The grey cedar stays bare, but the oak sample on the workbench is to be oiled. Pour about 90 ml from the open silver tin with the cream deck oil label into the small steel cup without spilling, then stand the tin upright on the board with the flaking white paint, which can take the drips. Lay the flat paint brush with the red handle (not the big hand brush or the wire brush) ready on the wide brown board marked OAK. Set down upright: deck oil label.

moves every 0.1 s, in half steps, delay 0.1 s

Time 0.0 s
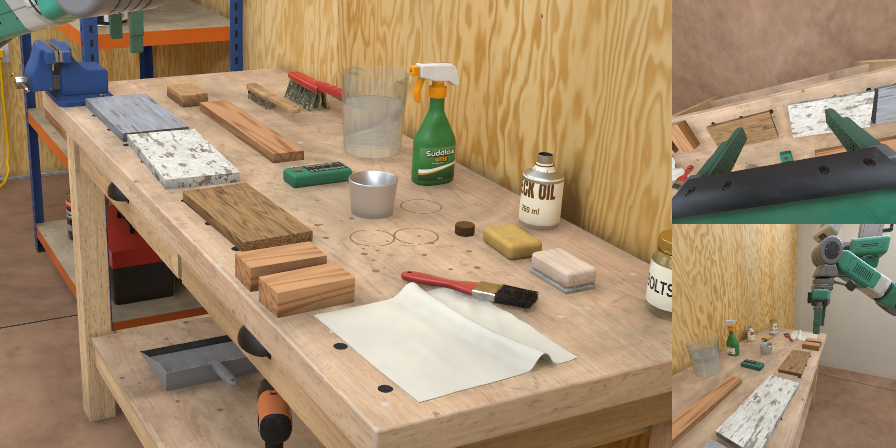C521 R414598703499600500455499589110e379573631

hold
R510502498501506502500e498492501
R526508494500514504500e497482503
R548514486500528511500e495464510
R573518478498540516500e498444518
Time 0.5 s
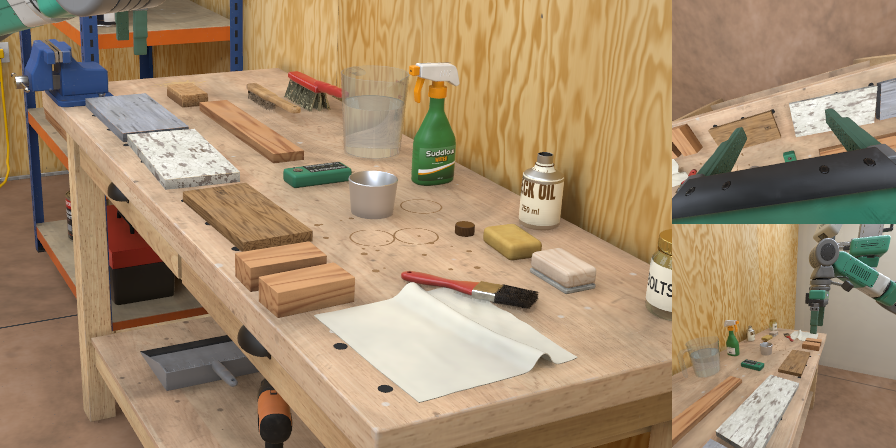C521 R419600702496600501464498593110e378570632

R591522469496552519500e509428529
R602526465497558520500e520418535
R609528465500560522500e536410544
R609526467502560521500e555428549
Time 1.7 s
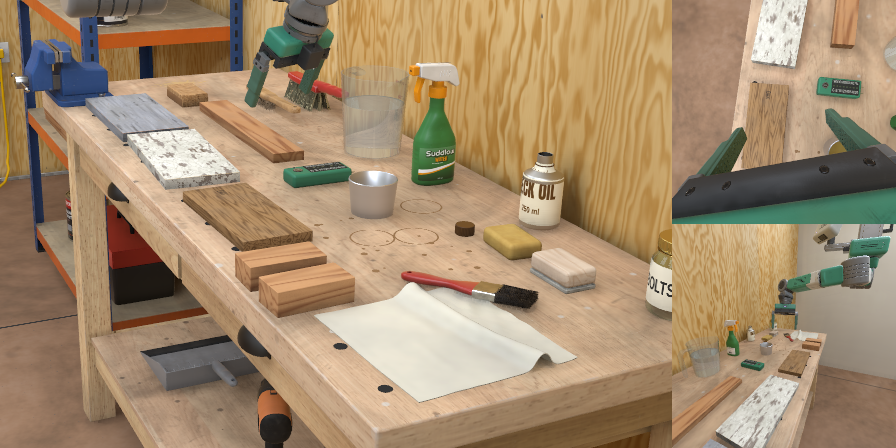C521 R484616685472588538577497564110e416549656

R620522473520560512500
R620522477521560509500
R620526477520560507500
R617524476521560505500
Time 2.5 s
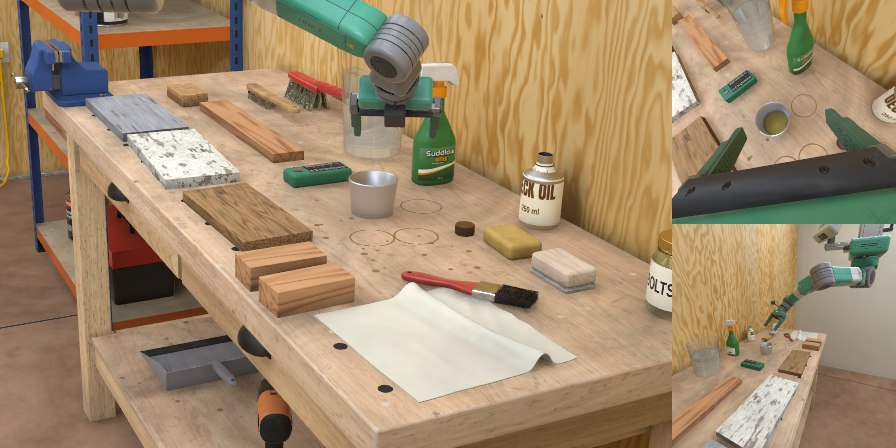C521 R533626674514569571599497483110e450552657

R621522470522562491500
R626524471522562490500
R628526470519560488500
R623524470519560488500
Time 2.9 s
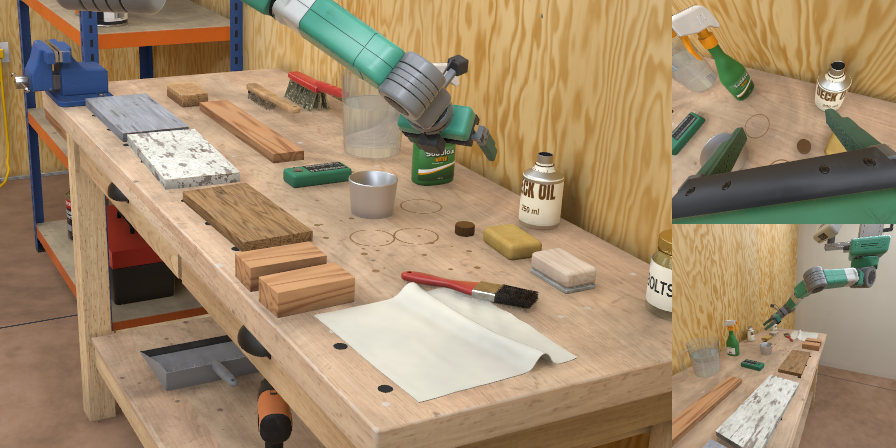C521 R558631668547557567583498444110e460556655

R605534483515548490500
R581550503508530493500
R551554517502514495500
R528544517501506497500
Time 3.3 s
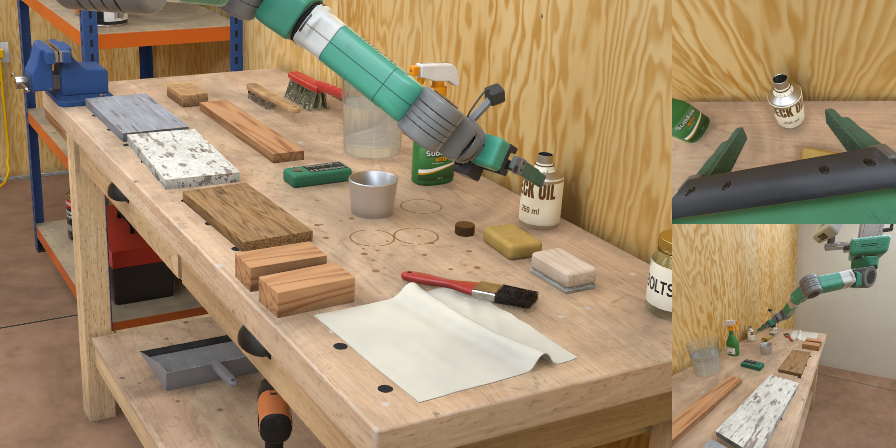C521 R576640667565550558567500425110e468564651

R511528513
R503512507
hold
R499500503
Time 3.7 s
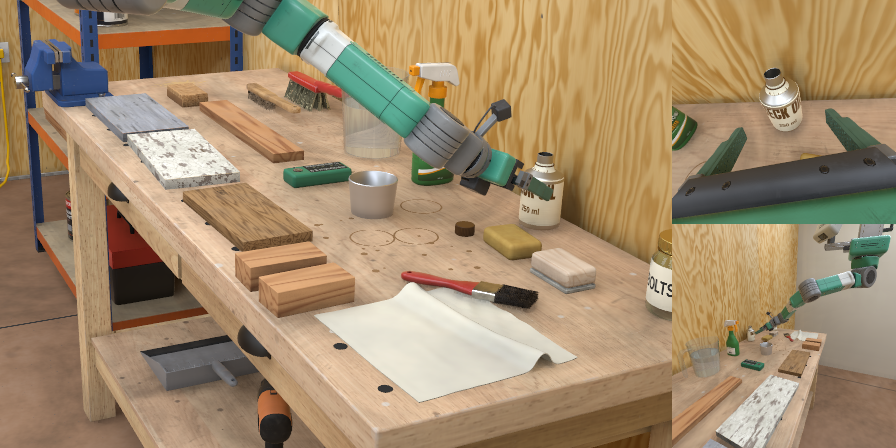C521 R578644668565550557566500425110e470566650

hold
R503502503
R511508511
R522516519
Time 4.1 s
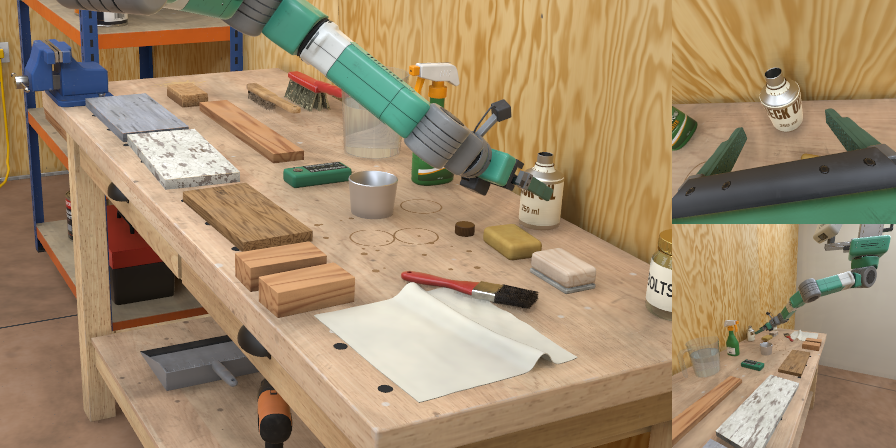C521 R579645669565550557566499425110e470567649

R536522533
R546526540
R551528544
R547528540
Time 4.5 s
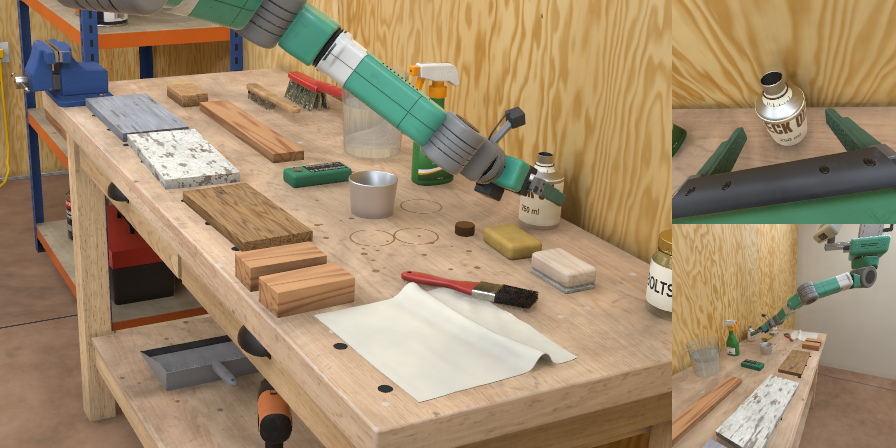C521 R587650677565550557566499425110e478572644

R541524534
R528516523
R514508514
hold
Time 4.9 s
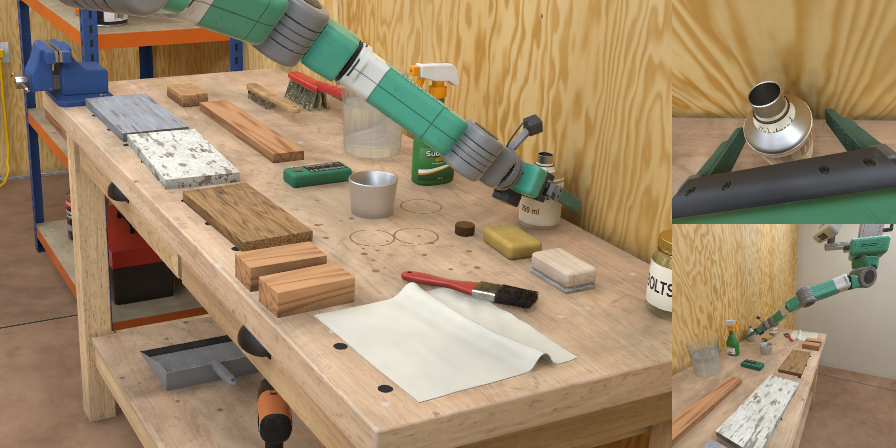C521 R593653682565550557566499425110e484576639

hold
hold
R502500499500500500460
R500500500500500500460
R500500500500500500460
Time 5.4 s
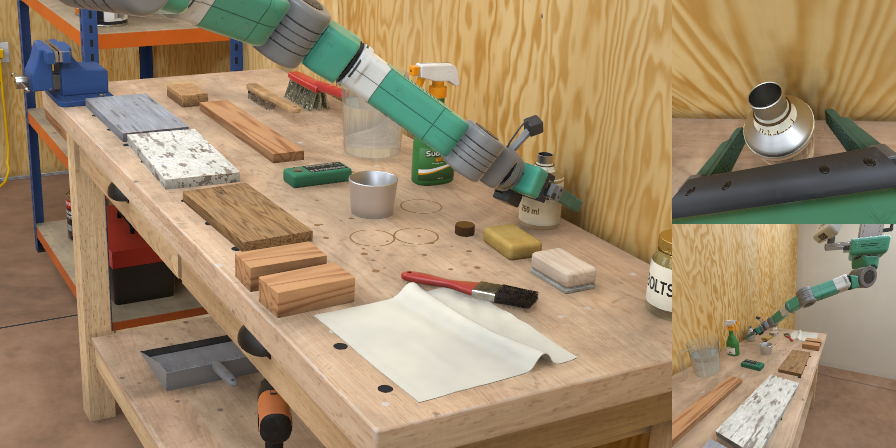C521 R593653682565550557566499425089e484576639

R500500500500500500460
R500500500500500500460
R502500499500500500490
R500500500500500500490
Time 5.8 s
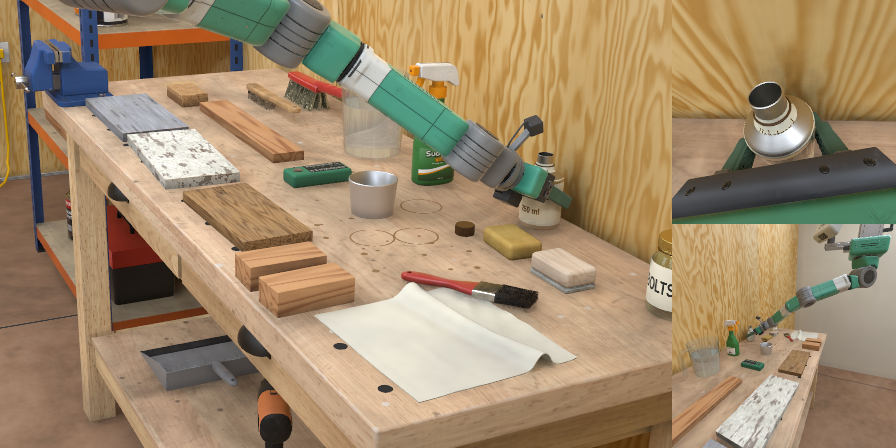C521 R593653682565550557566499425067e484576639

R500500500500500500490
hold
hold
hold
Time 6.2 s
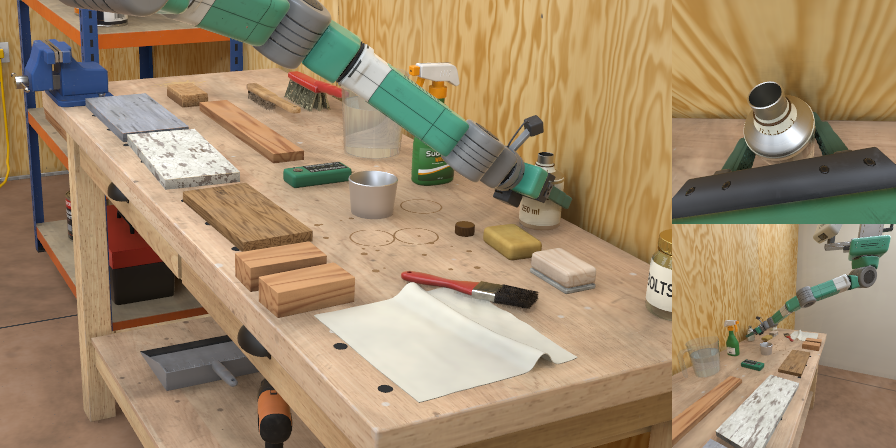C521 R593653682565550557566499425067e484576639

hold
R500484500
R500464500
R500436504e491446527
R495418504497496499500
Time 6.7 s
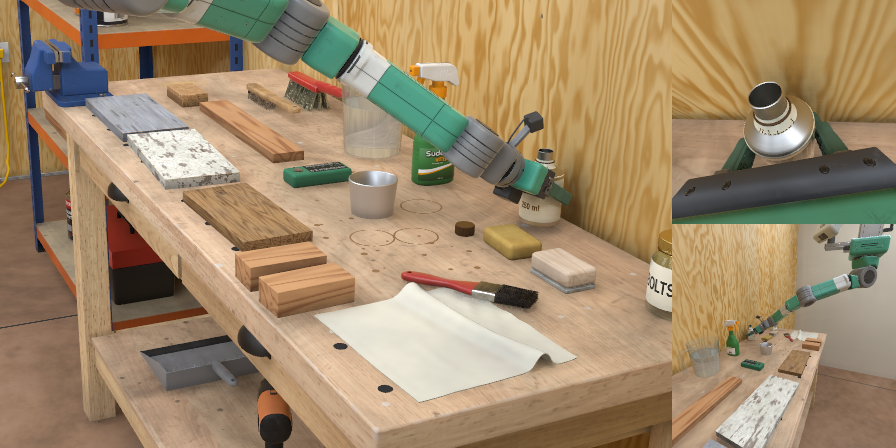C521 R593649682565550557566499425067e483571641

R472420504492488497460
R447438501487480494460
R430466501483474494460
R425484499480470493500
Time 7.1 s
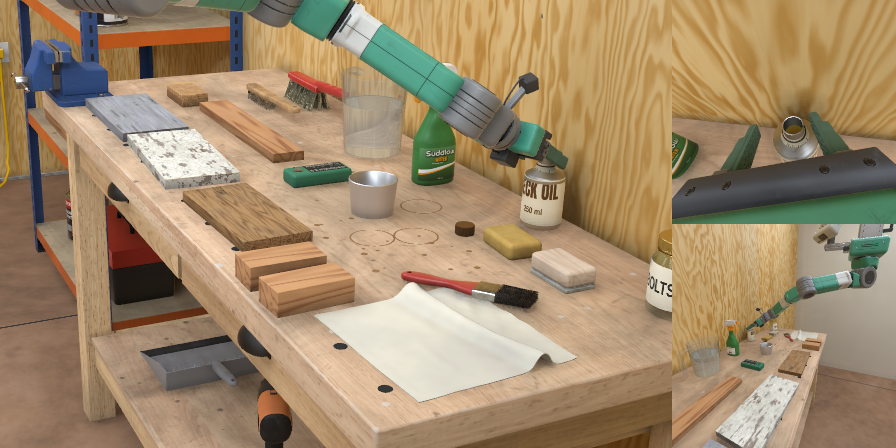C521 R586635682561551560573493432069e475560649

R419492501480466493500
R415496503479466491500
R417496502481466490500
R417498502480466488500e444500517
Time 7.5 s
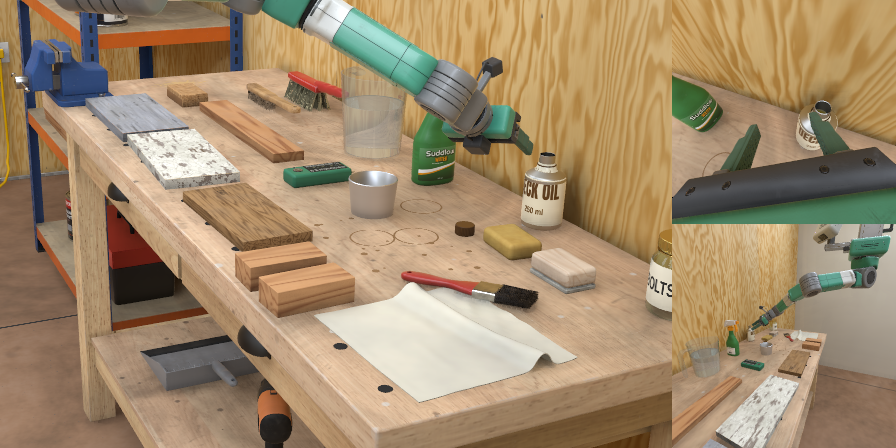C521 R570633682550557565585480452069e463560654

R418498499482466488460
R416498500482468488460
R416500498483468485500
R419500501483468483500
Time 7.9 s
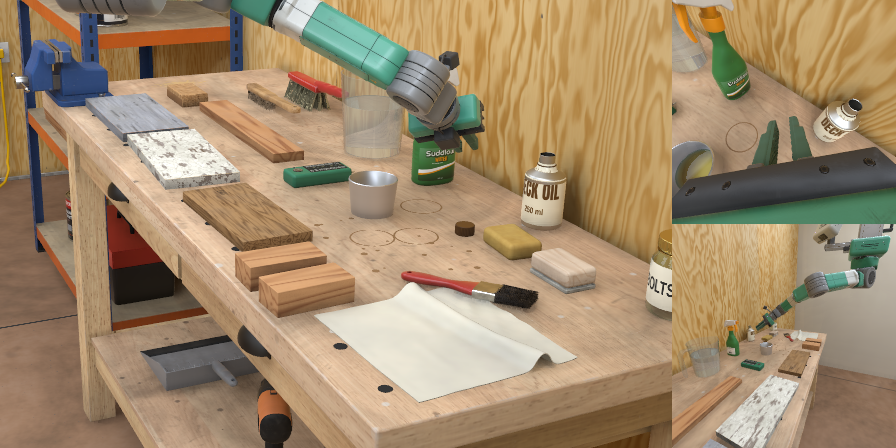C521 R553632682541561568591467475000e450561656

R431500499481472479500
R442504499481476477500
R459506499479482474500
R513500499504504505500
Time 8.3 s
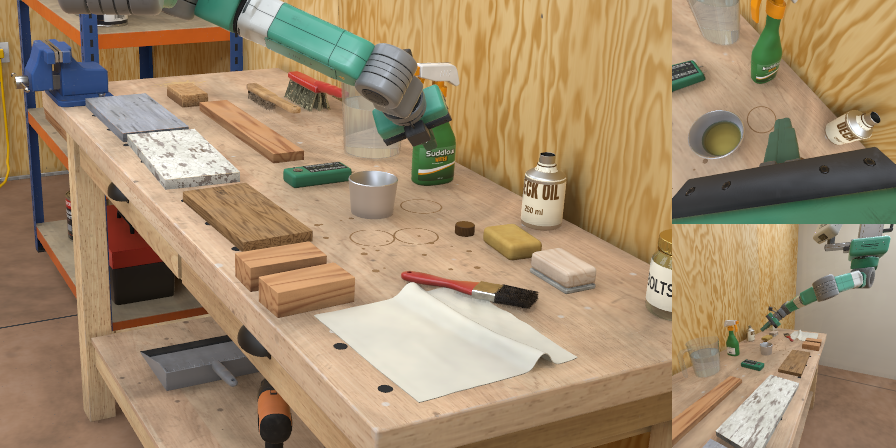C521 R540632682537564567588452496000e436566656

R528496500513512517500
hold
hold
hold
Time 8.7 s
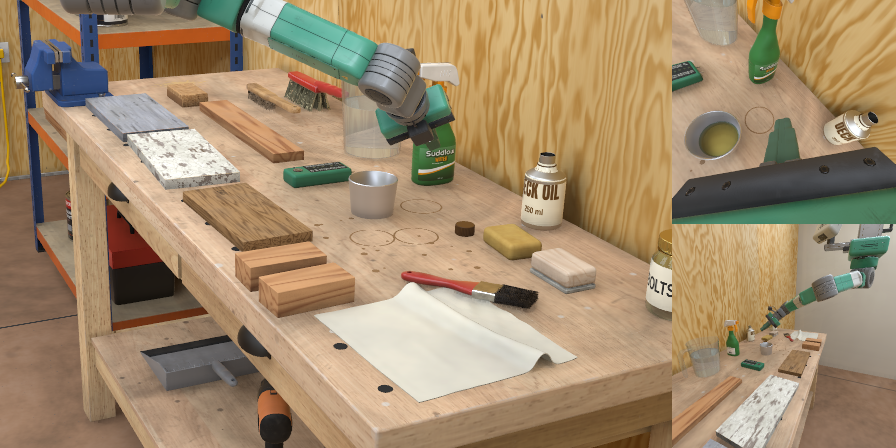C521 R542632682537564568590457491000e442564657

R516500492506510504540
R528502485510520509540
R551502472517532517540
R565500464526544522540
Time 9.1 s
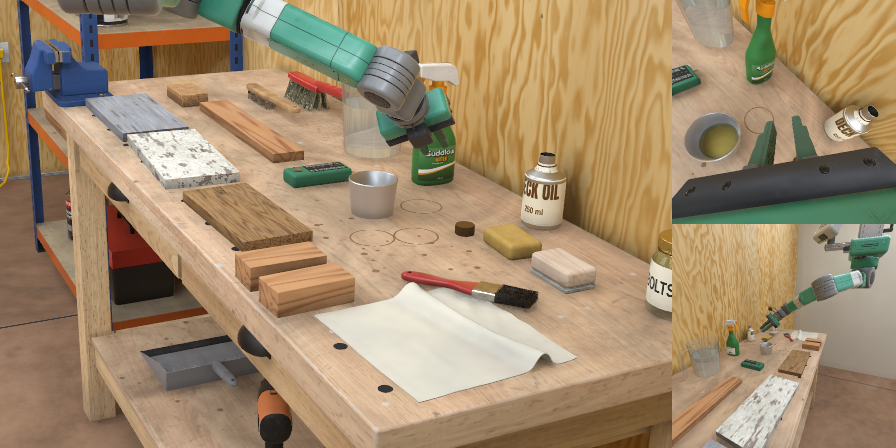C521 R546632680541562567590461481045e446562657

R581500454530550523540
R586502450532554522537
R591502446535554519500
R585508452534552515500
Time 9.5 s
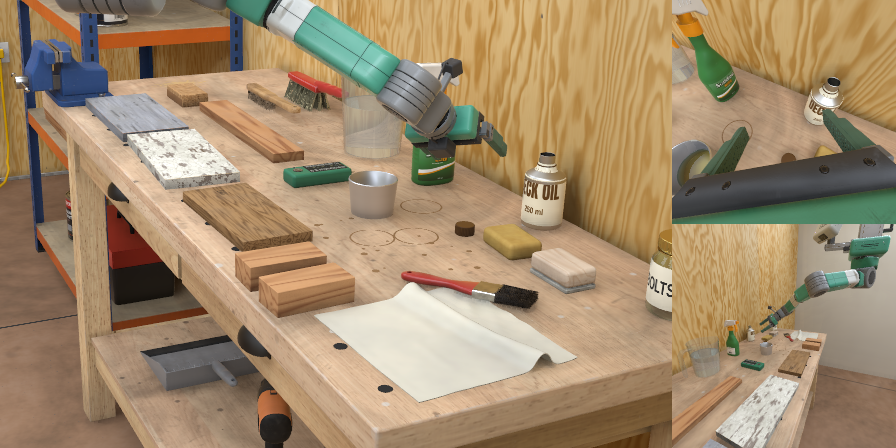C521 R560633672552556564584480449110e457559655

R570530471525538510500
R555552494516524507500
R538556509
R523544515503504501500
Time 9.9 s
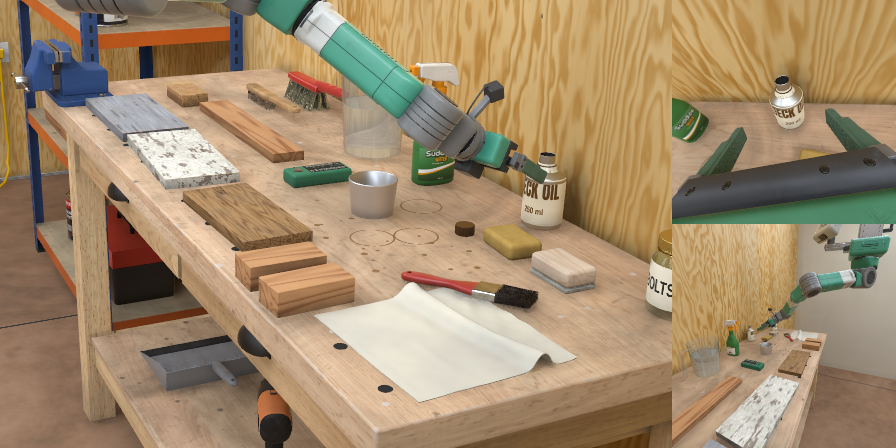C521 R576640666565550557567500425110e470563650

R509524512e512514491
R501510504e506502498
hold
hold
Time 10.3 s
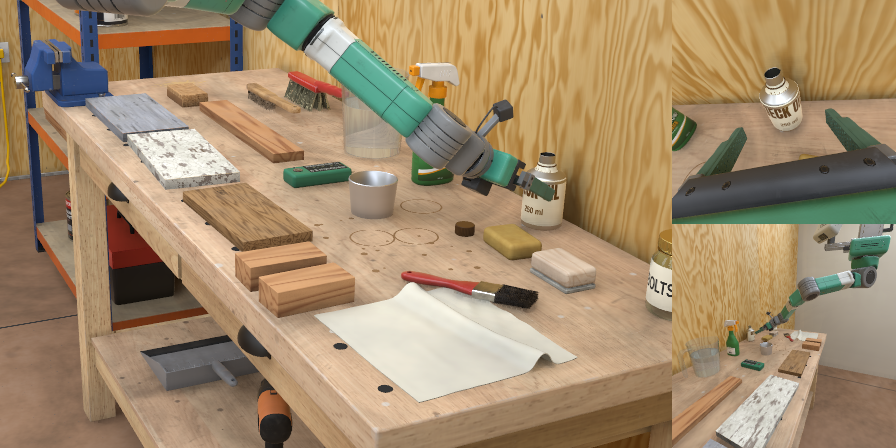C521 R578644668565550557566500425110e472564649

hold
hold
R508506510
R521514522
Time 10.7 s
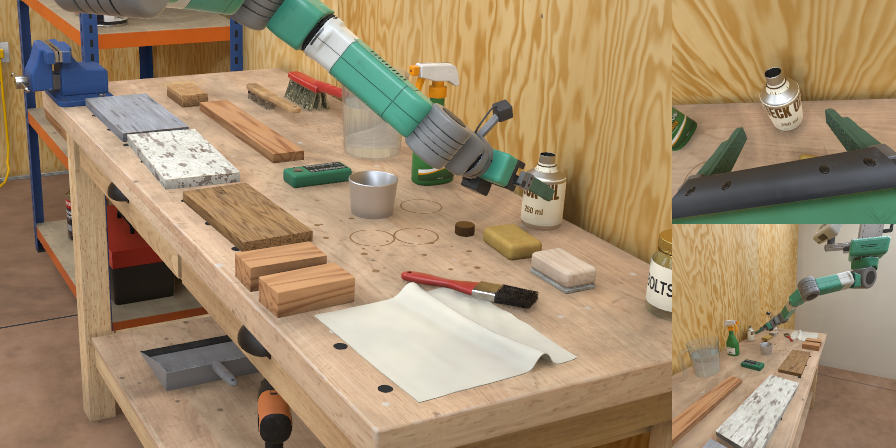C521 R578644668565550557566500425110e472565649

R536522533
R546526540
R550530547
R548528548
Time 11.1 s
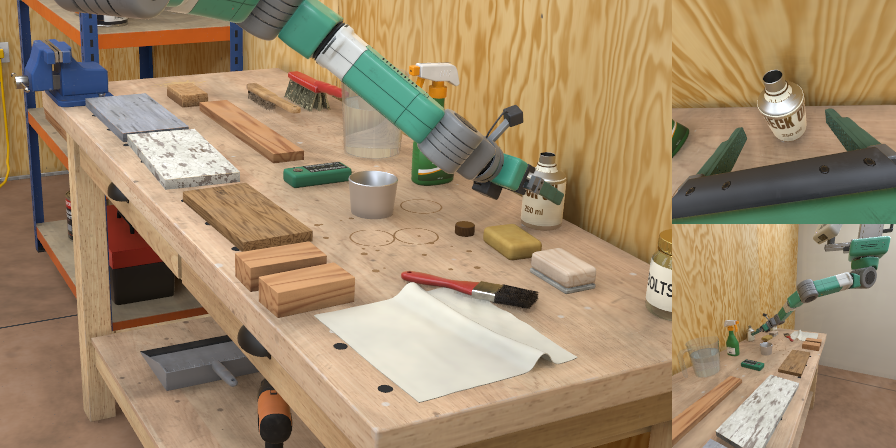C521 R586649675565550557566500425110e479570644

R540522536
R529516525
R517508511
hold
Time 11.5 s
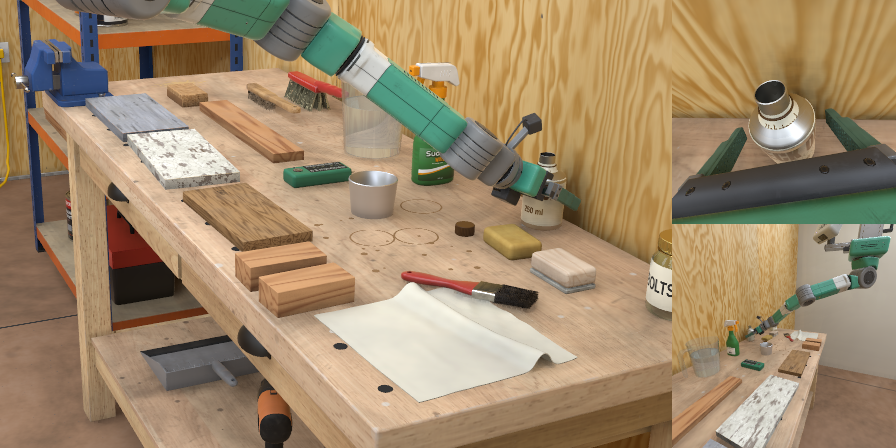C521 R593653682565550557566500425110e485574639

R500500500
hold
hold
R500500500500500500460
R500500500500500500460
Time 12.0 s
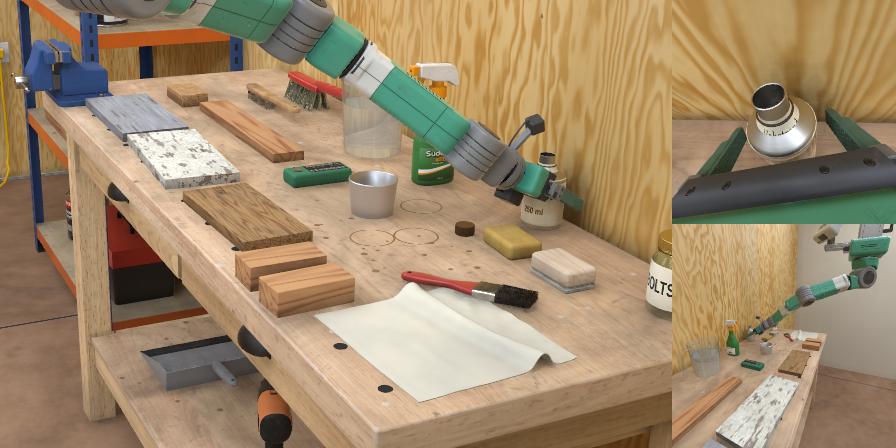C521 R594653682565550557566500425110e486574639

R500500500500500500460
R500500500500500500460
R500500500500500500460
R500500500500500500490
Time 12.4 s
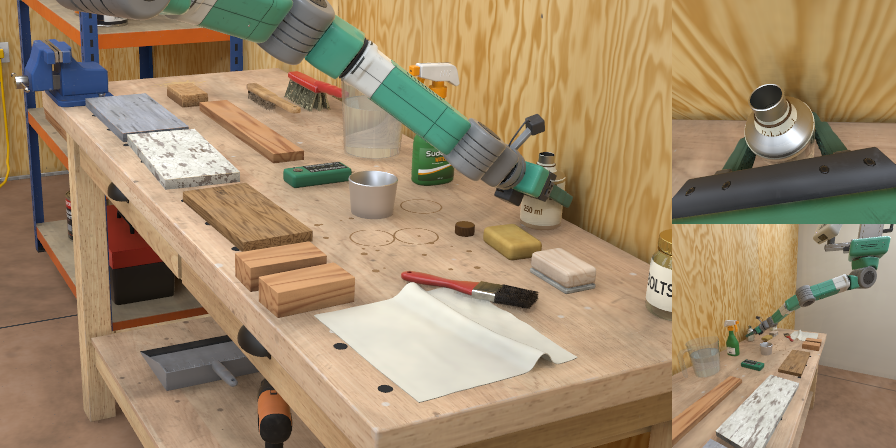C521 R594653682565550557566500425066e486574639

R500500500500500500490
R500500500500500500490
hold
hold
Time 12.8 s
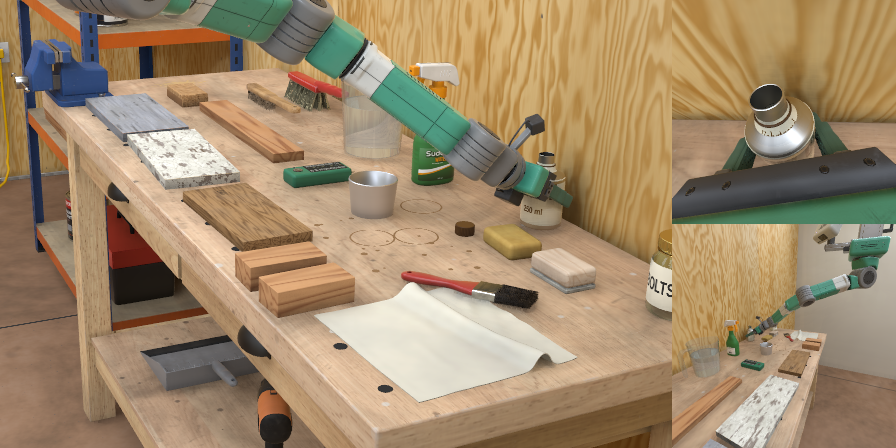C521 R594653682565550557566500425066e486574639

hold
hold
R498486501
R498468501
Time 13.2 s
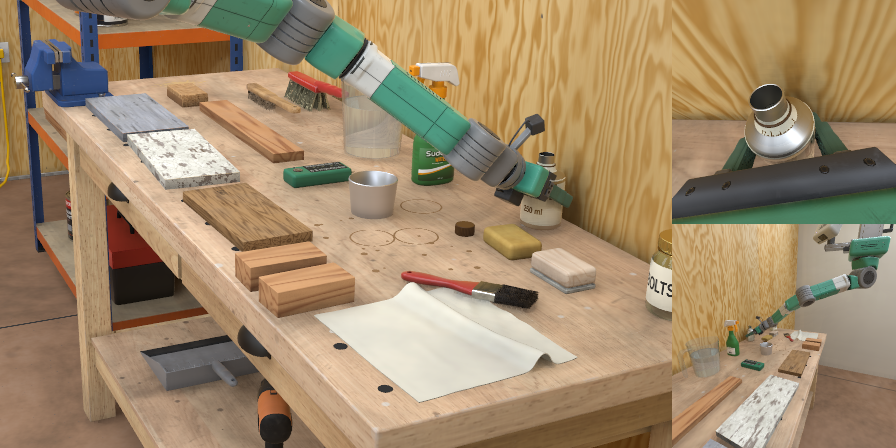C521 R594653682565550557566500425066e485574639

R496438501
R492418501497496499500
R470418501492488497500e471430535
R448432503487480494500e456438536
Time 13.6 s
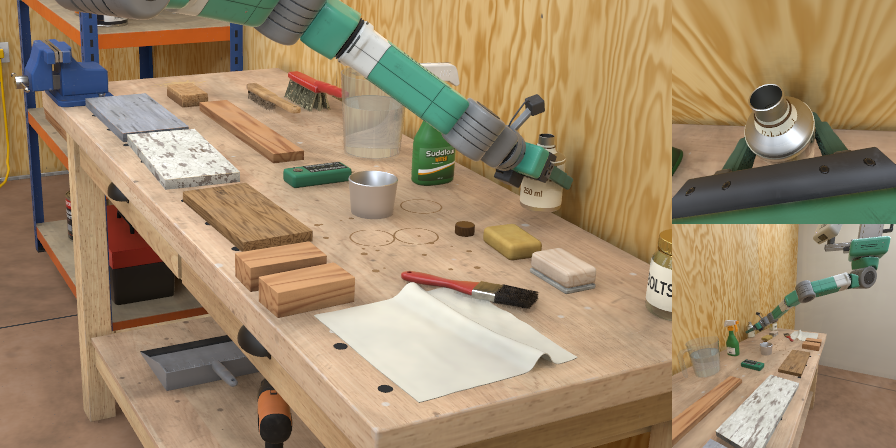C521 R592641682565550558567498426066e481563645

R431458503484474493500e451460534
R423482502482470492500
R423490500479468491500
R420492503479466491500
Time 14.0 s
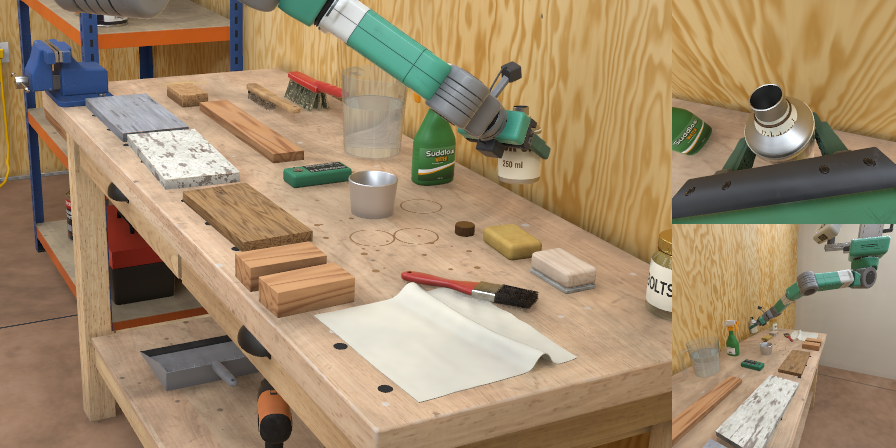C521 R578633682556554563579487440066e470557651

R420492503481466490500
R416494500480466488500
R416492500482466488500
R420494503484466487500
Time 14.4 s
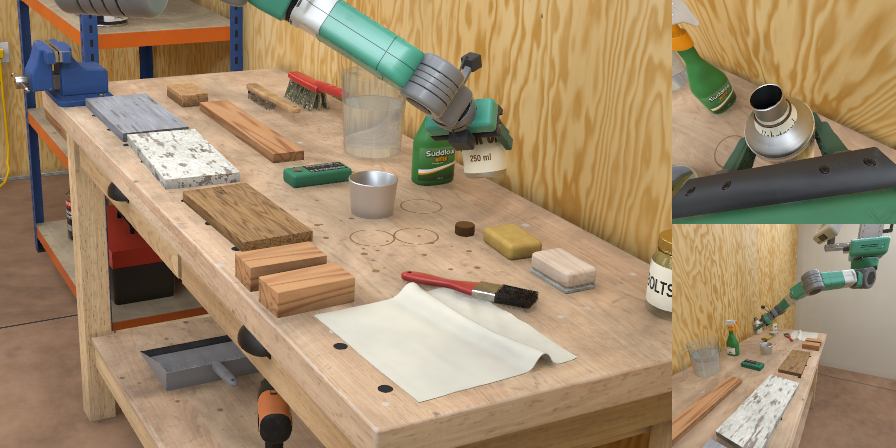C521 R561632682545559567589474463066e458557655

R423496502483468485500e440506510
R423498502483468483500e439510508
R432500501481472479500e436516505
R443506496480476476500e432524502
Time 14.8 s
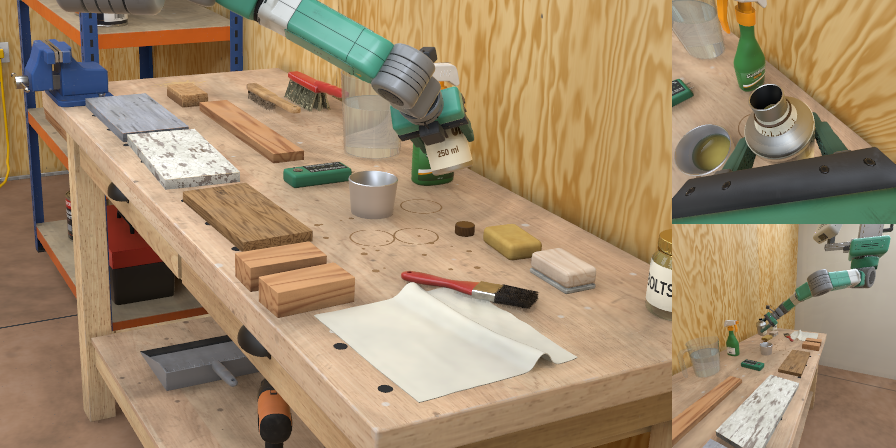C521 R546631682537563569591461486066e445559657

R458508497479482474500
R473510496478488472500
R486510497478492470500
R493510498477496468500
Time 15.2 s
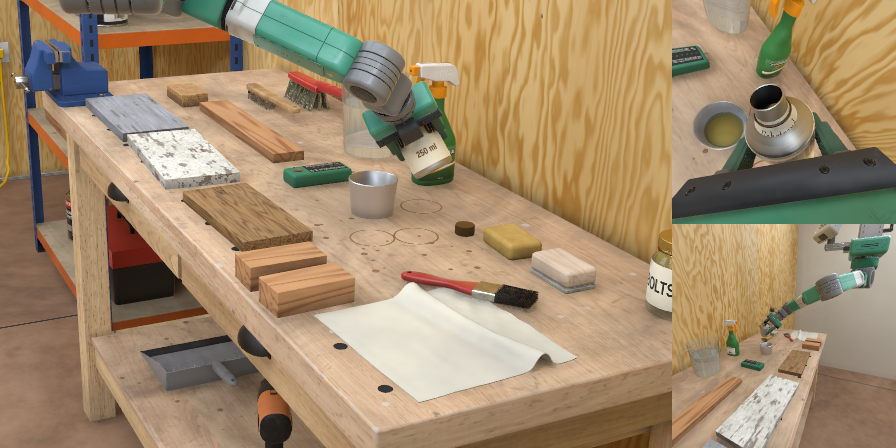C521 R538633681541565564583444503066e432566656

R499512496477500468500
R501512497479500467500
R501510497483500472500
R502506499488500479500
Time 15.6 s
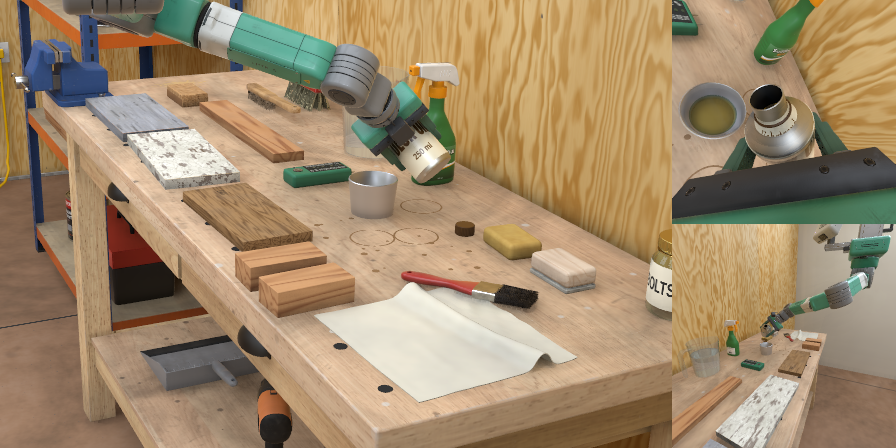C521 R538635681555564554569429515066e422574653

R502502499493502488500
hold
hold
hold
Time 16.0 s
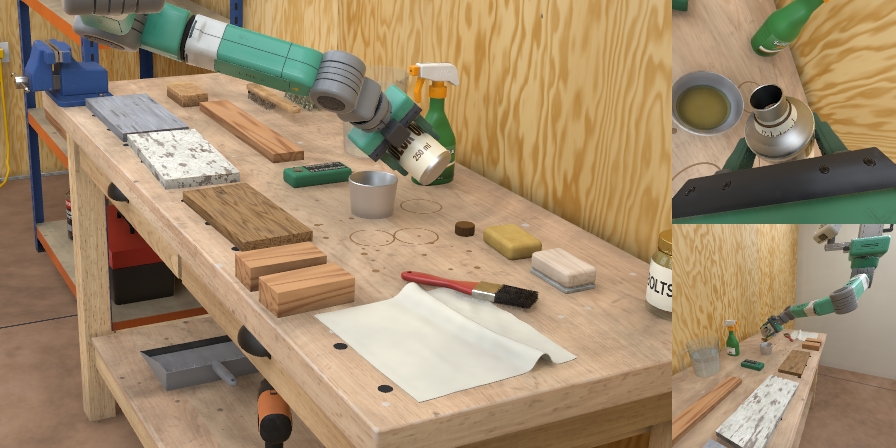C521 R538636681560562551563425517066e420576652

hold
hold
hold
hold
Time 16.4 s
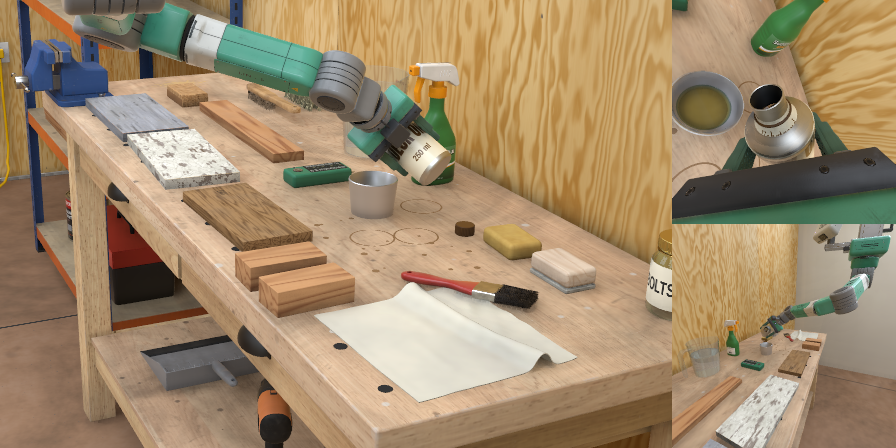C521 R538636681560562551564425517066e420576652

hold
hold
hold
R508514499495500491500
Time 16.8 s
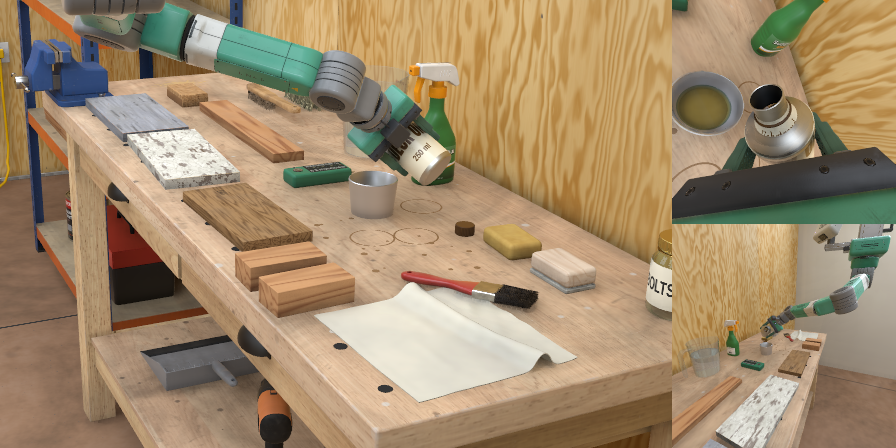C521 R538636681560562551564425517066e420576652

R516528498489500483500
R514532497485500478500
R509524496485500478500
R505514496485500478500
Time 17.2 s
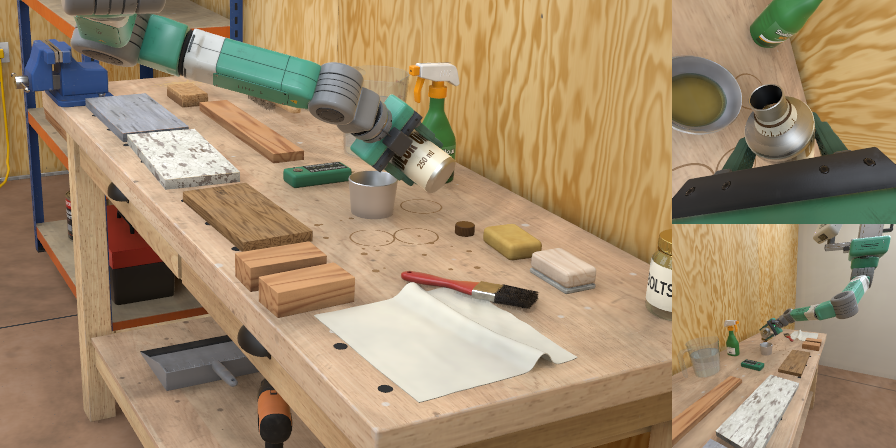C521 R540641680566559547555420523066e418584648

R505506496488500479500
R501500497490500485500
R500498500494500490500
R500496500495500493500
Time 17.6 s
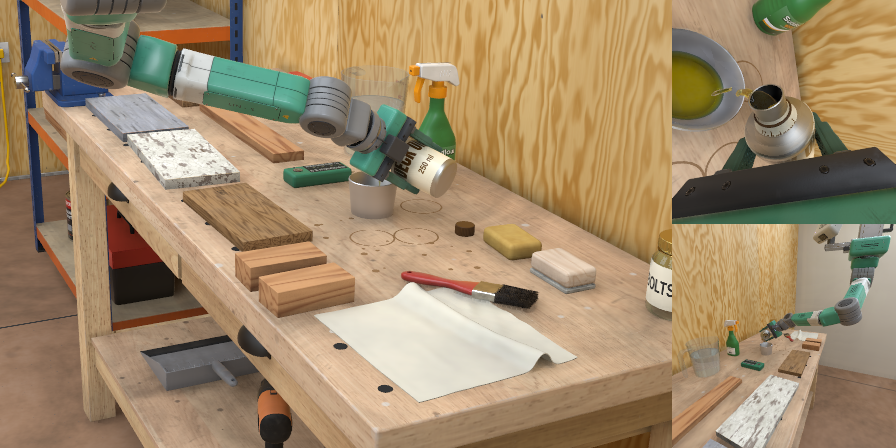C521 R541643680573554542545416530066e415589645

R502498499496500495500
R502498499498500494500
R502498499498500494500
R499498498496500495500
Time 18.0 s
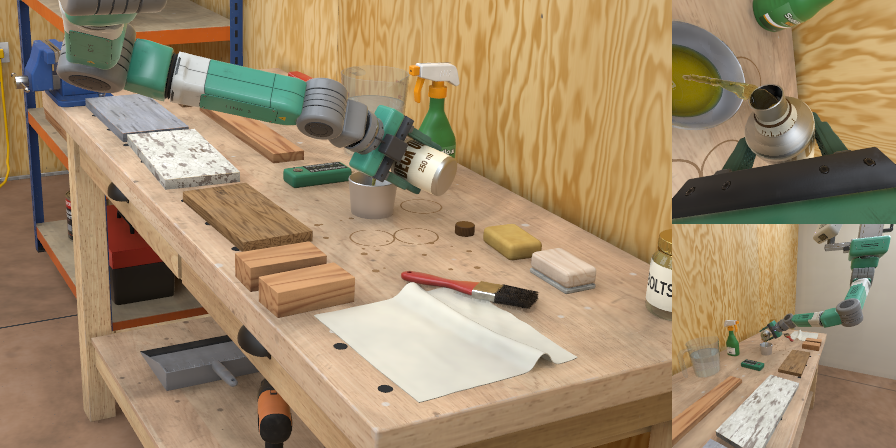C521 R541642680575552541541415532066e414590644

R500498500496500495500
R500498500
hold
hold
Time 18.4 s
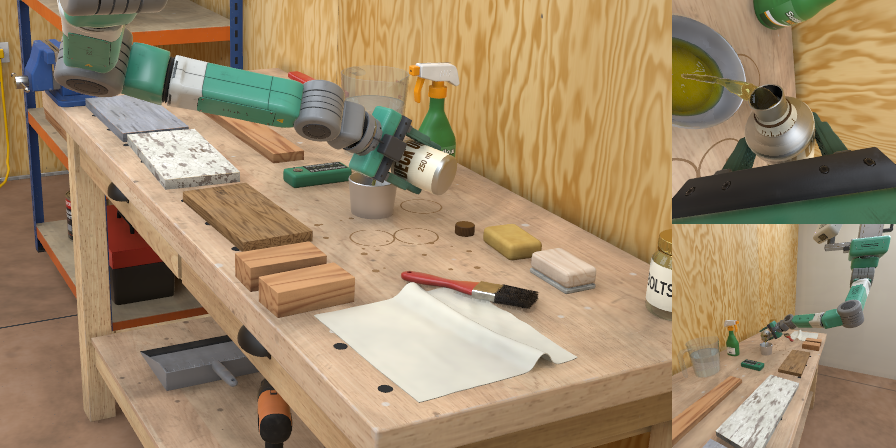C521 R541642679577551540539414534066e414591643

hold
hold
hold
R500498500499500498500
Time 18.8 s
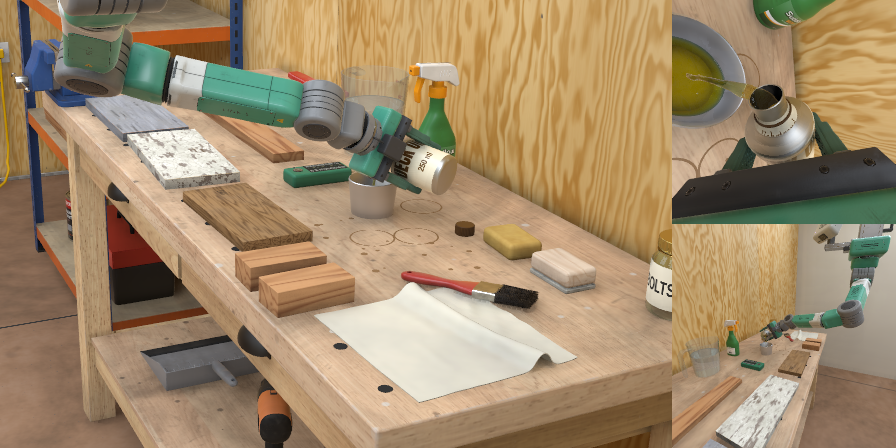C521 R541642679577551540539414534066e414591643

R500498500499500496500
R500498500499500496500
R501498502499500496500
R501496502497500497500
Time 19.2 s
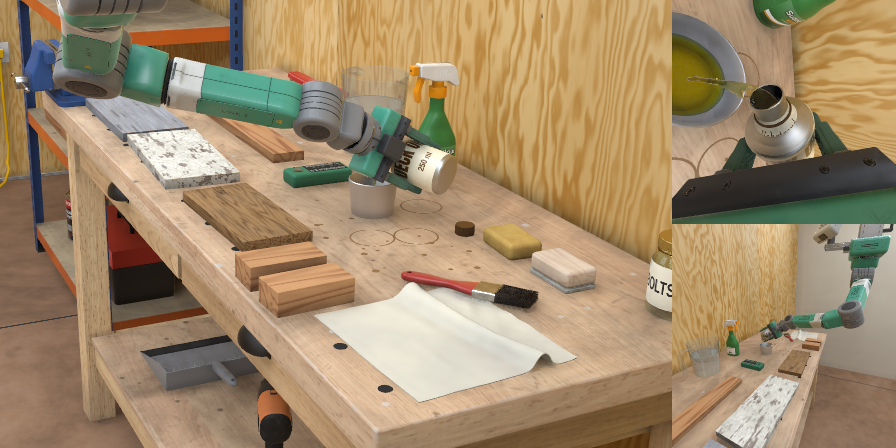C521 R541642679578549539538414534066e413592643

R501496502496500495500
hold
R500498500499500496500
R502498499499500496500
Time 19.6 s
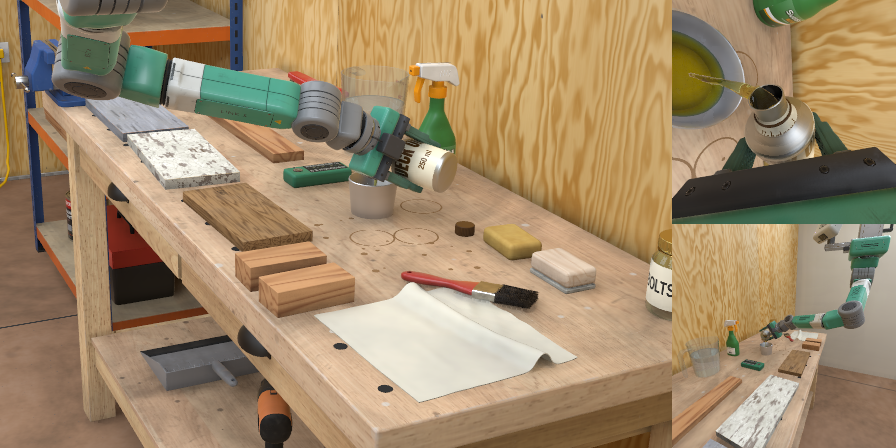C521 R541642679579548538535414536066e413592642

R502498499496500495500
hold
R500498500497500497500
R500496500499500496500
